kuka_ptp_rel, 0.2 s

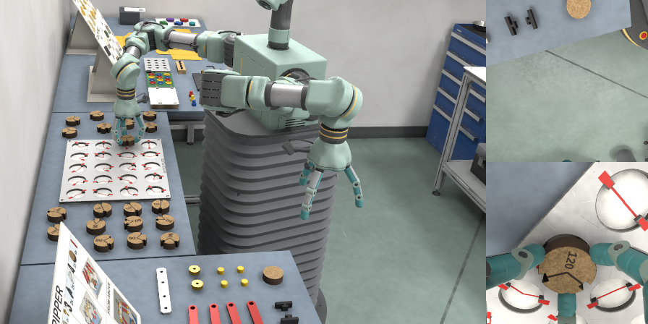R joints 85 58 -95 121 -128 100 124, 410 -278 39, 0 0 -100, 2 100 0, 45, tips 0 -30 146, 26 15 146, -27 15 146. L joints 107 16 70 111 -69 -121 0, 209 569 260, 0 0 -100, 0 -100 0, 142, tips 0 82 147, 71 -41 147, -71 -41 147. Torso joints 333. Base. Camera 903 1466 932, -42 -78 -47, -90 44 8

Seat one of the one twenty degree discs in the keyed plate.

R: PTP_REL {A1 -0.04, A2 -0.12, A3 0.01, A4 -0.27, A5 0.02, A6 -0.04, A7 -0.12}
R: GRIP(30.4)
